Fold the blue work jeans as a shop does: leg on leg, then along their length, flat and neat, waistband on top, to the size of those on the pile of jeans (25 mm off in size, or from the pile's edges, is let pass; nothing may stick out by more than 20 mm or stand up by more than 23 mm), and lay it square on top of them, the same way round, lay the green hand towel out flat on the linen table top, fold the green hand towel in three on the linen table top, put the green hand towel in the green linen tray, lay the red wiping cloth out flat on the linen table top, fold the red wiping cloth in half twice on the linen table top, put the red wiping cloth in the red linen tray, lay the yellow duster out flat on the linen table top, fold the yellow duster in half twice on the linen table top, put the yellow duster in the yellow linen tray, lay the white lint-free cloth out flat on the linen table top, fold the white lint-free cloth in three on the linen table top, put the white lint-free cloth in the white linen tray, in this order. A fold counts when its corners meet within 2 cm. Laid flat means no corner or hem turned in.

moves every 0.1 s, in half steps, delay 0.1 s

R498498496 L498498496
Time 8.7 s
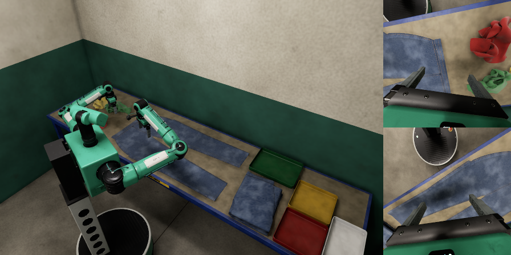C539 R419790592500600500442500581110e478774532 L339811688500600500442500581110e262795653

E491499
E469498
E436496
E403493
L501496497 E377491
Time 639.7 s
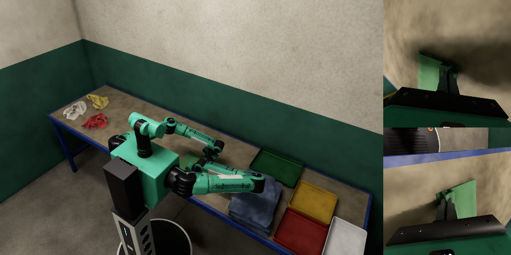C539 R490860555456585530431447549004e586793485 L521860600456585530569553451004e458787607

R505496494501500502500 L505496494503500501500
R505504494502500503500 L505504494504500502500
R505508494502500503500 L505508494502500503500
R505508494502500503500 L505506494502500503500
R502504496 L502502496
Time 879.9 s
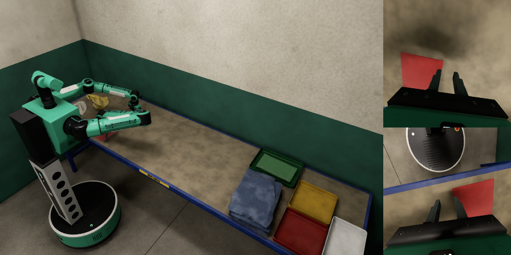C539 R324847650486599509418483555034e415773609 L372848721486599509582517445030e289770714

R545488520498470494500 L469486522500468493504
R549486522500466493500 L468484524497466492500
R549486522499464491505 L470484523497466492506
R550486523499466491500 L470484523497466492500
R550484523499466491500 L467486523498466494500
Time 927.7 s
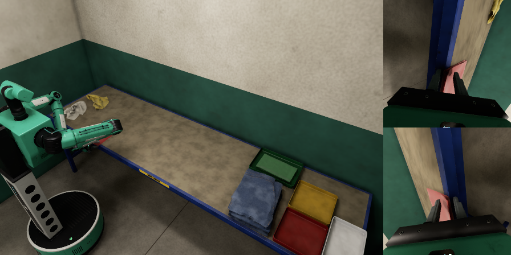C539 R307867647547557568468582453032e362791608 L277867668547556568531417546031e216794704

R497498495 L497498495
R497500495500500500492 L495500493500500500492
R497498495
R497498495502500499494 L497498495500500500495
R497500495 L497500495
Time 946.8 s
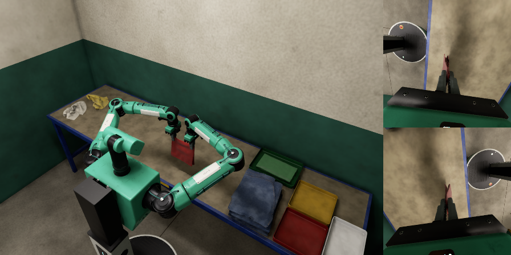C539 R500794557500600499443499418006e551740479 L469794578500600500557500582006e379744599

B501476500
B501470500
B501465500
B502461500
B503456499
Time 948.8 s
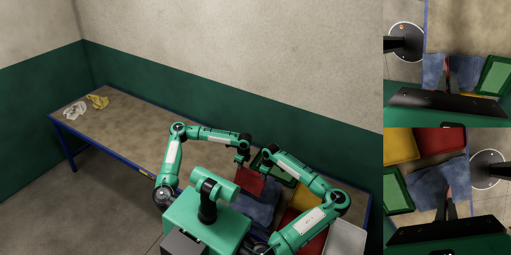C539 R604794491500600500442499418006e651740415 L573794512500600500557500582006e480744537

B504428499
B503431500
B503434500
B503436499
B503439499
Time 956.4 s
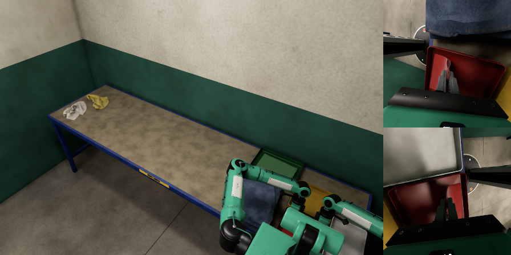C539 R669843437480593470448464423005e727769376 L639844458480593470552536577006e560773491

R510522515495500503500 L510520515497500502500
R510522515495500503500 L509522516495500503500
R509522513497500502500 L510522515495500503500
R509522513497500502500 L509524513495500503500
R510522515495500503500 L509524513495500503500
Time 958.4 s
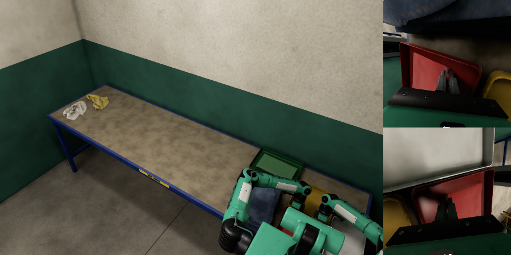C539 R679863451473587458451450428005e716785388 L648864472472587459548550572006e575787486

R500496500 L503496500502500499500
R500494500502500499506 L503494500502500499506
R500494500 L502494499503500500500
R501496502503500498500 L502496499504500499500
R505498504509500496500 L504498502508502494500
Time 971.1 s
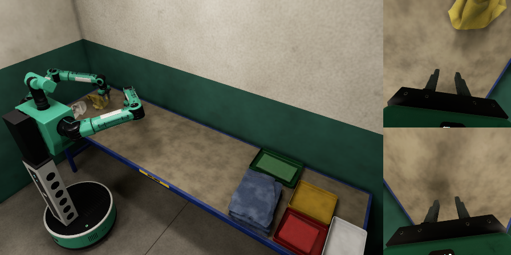C539 R373825705493598520442512420040e406759606 L308828751504600508547491588040e213760738

R519486449522508526500 L463508520497488499500
R517486450522508526496e520526403 L463508520497486499497
R517484450522508526500e514522405 L462508518498486501500
R517484450522508526495 L460508519497488502500
R518486447522506526505 L462508518497488502500
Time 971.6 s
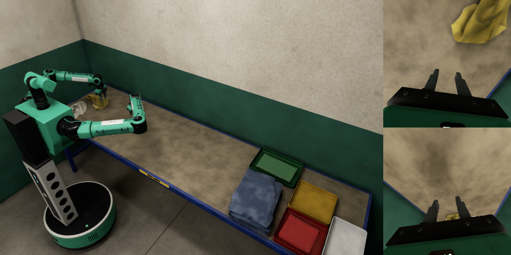C539 R378821691473588540433513427043e413766578 L298830756503600506536493593042e205761738

R517486450522506526500 L464508519498488501500
R519482449522508526500 L463506520498488501500
R518482447521508525500 L462506518498486501504
R518482447521508525500 L462508518498486501500
R518482447522508526500 L462508518497488499500
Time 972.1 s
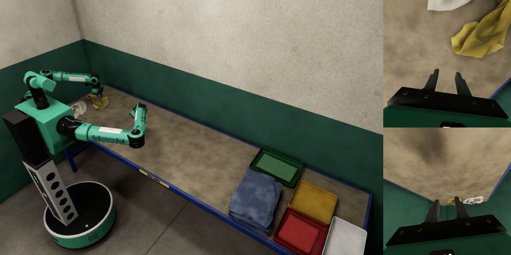C539 R383817677458569559425510434038e411772552 L288833761501600504525496597044e198763738

R519482449522508526500 L462508518497488499497
R519482449522508526503 L462506518498488501500
R521482448522506526500 L462506518498488501500
R522482450521506525495 L464506519498488501500e483500497
R519484459518506520500 L469506515498490501500e489498498
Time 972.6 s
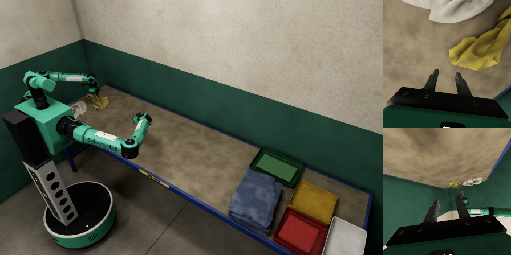C539 R389813665450547573419504441041e405773531 L279835766501600502515498599043e190764737

R512486471514504514500 L478502510498492501500
R505490485 L486500504498496501504
R498498494
R497498499500500500500
L499500498500500500497
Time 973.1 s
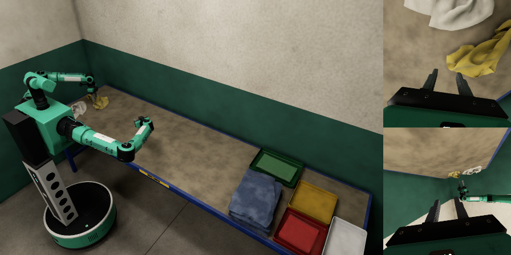C539 R393810657448531579417501445036e402772524 L274836769500600500508500600047e188764737

hold
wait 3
L497498499
R494498499 L497498502
hold
R496498501
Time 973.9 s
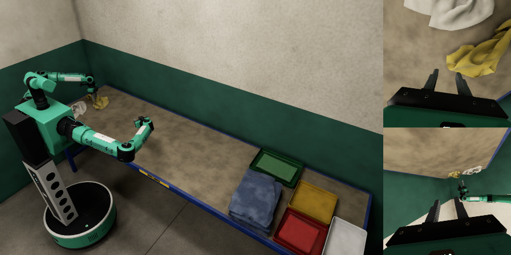C539 R392810657448531579417500445036e402772524 L274836769499600500508500600044e188764737

hold
hold
L496506501500508500500
L493514500500516500500
L491522501502524499500
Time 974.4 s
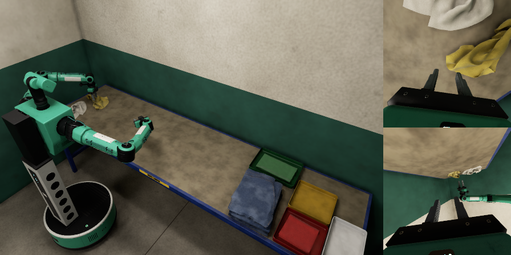C539 R392810657448531579417500445036e402772524 L273837769499600500511500599044e188765737

L491524504502530499500
L491526504500532500500
L491528504500534500500
L492526503500534500500
L491526504500532500503
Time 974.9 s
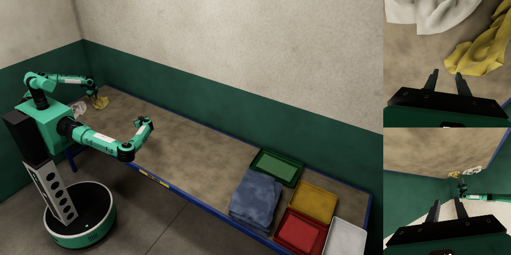C539 R392810657448531579417500445036e402772524 L271844771500600500537500593044e187768736

L491526504500532500500e503508501
L491528504500532500500e503506501
Re503502505 L493526504500532500496
R499498498 L492528503500532500500
L492532503500526500500
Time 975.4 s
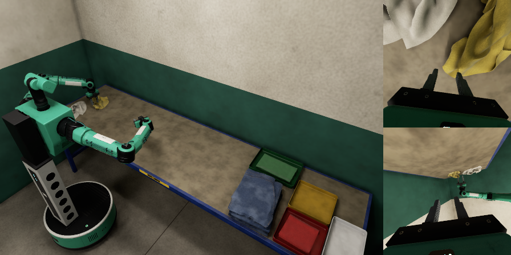C539 R392810657448531579417500445036e402773524 L270852772499600500563500577042e187770736

L491540501500518500500
L496544501
L497546499
L499538498
L499526498
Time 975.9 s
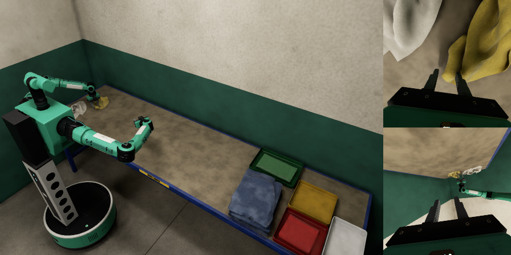C539 R392810657448531579417500445036e402772524 L269863772499600500574501568043e189776737

L499514498
hold
hold
hold
L497498499500500500489
hold
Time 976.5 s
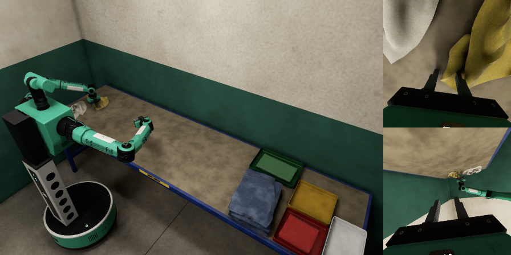C539 R392810657448531579417500445036e402772524 L269867772499600500574500568043e190778737

hold
hold
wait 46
L499498498502500499490
hold
L497498499500500500497
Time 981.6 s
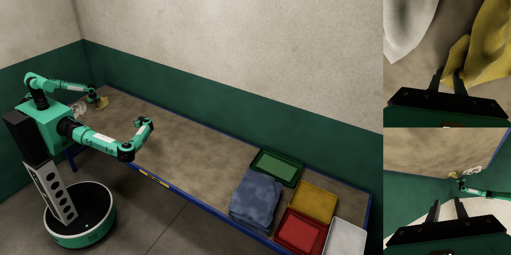C539 R392810657448531579417500445036e402772524 L269867772500600500574500568021e189777736

hold
L500498500499500498491
hold
L497500499500500500500
hold
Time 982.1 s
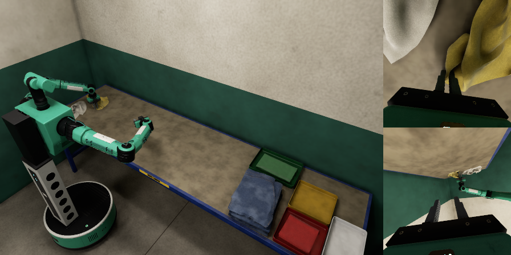C539 R392810657448531579417500445036e402772524 L269866773500600500574500568010e189778736

L499500498500500500495
L499500498500500500495
hold
hold
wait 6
L496486498499500498500
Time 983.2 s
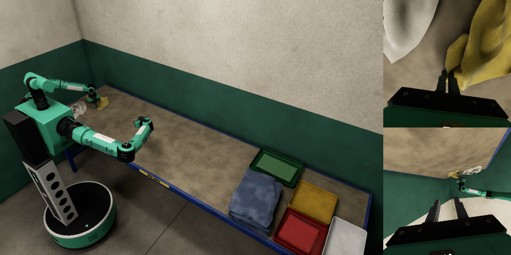C539 R392810657448531579417500445036e402772524 L269866773500600500574500568006e189777736

L497462495496498498500
L498438497494496494500
L499424496493496493500
L500420493493496493500e484468498
L503418493493494493500
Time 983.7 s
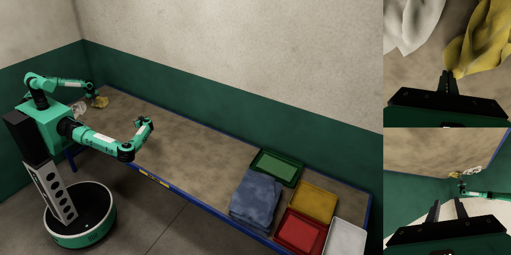C539 R392810657448531579417500445036e402772524 L269852772505600496572500569003e185774736

L505420489491492489500
L511420483488492486500
L513422480487492484500
L515422476486492486500e491480497
L518424473486492486500e491480497
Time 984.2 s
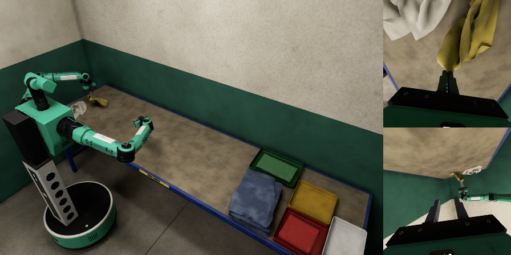C539 R392810657448531579417500445036e402773524 L272831768516598487567499575003e180767734

L520422475487490484500e491482497
L518424476487490484500
L516424477487492484500
L516422477487492484500
L517422479487490484500
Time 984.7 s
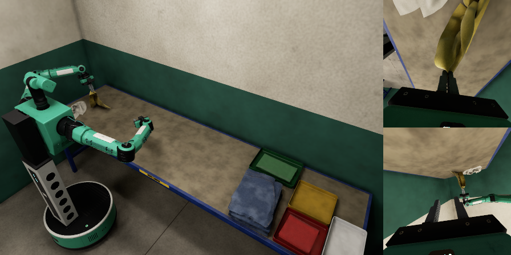C539 R392810657448531579417500445036e402772524 L277811762531592478560499580003e176763733

L521422477487490484500e498484497
Re502504503 L525424472486492483500e499484498
L530426466489492483500e502488499
L533432464492492484500e506488501
L537440459493492486500e506490501
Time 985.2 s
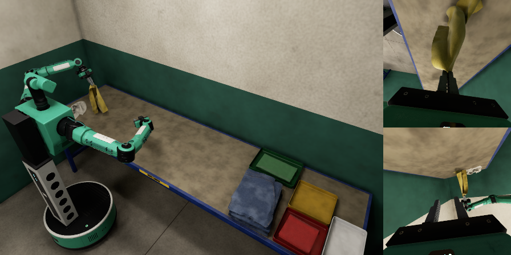C539 R392810657448531579417501445036e402772524 L284791755547584472553499585003e174759732

L541442456493490486500
L542446455493490486500
L543446457493492486500
L541444456493492486500
L541442456495492484500e513484501
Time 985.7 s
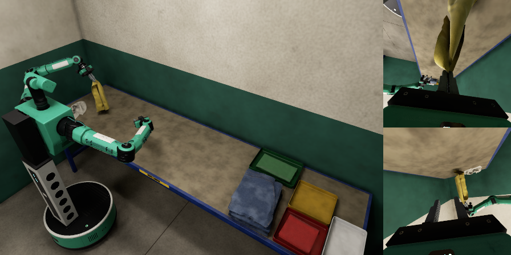C539 R392810657448531579417500445036e402772524 L296775743559575471545499589003e176756733

L541442454495492484500e513482501
L540444455493492486500e516484502
L541444456492492484500
L541442456492492484500
L541442456493490486500
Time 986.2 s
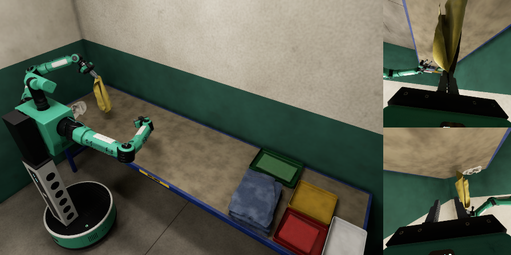C539 R392810657448531579417500445036e402773524 L308760731571564472538499593003e180752733

L540444455495490484500
L539442453495492484500e523476502
L536444457493492486500e524474501
L530454466495494489500e522478500
L522468476496496491500
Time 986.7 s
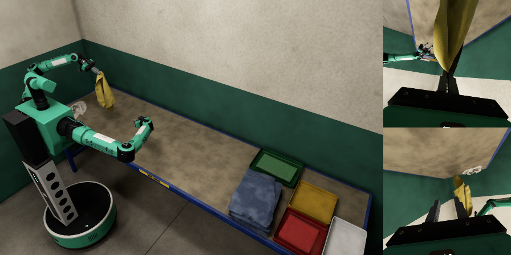C539 R392810657448531579417500445036e402772524 L319746720581553475530500595003e185746733

L510482486
hold
hold
hold
hold
